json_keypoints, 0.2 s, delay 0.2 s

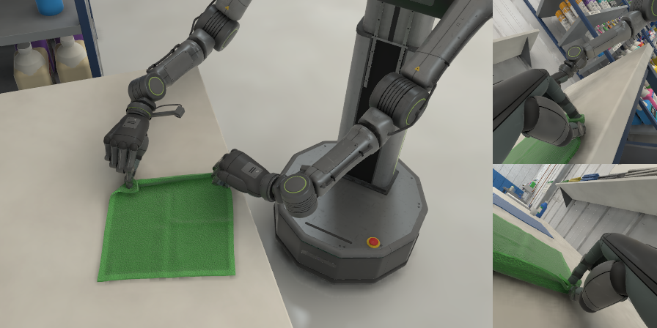R 792 -362 27, 59 18 -79, 75 23 61, 0, tips 11 48 146, 21 65 148, 8 53 76, -12 51 68, -26 49 61. L 666 -172 25, -6 -60 -80, 9 79 -60, 0, tips 19 -44 148, 20 -61 149, 7 -53 77, -12 -50 68, -26 -49 62. Camera 1467 323 1120, -59 -32 -74, -48 87 1
{"right": {"points": [721.3, -383.3, 122.1, 784.2, -364.2, 21.2, 799.3, -359.5, 33.5], "thumb": [11.4, 48.1, 145.8], "index": [20.7, 64.6, 148.2], "middle": [7.9, 53.3, 76.2], "ring": [-11.9, 50.9, 67.5], "little": [-25.9, 48.7, 61.5]}, "left": {"points": [673.9, -100.4, 120.7, 667.1, -164.5, 18.9, 665.4, -180.3, 31.0], "thumb": [18.6, -44.1, 148.5], "index": [19.7, -61.3, 149.4], "middle": [7.4, -53.2, 76.7], "ring": [-12.3, -50.5, 68.1], "little": [-26.1, -48.9, 61.8]}}

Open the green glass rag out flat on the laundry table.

{"right": {"points": [722.3, -383.4, 122.5, 778.9, -366.4, 16.4, 806.9, -357.9, 39.1], "thumb": [18.8, 30.9, 147.8], "index": [18.0, 80.3, 149.3], "middle": [7.5, 50.9, 88.2], "ring": [-12.0, 48.9, 74.5], "little": [-25.8, 47.0, 68.3]}, "left": {"points": [674.1, -99.6, 120.6, 667.9, -156.3, 13.3, 664.6, -186.2, 36.0], "thumb": [17.7, -30.5, 147.6], "index": [17.1, -79.5, 148.6], "middle": [7.4, -51.6, 87.9], "ring": [-11.7, -47.8, 75.3], "little": [-25.1, -46.9, 66.8]}}
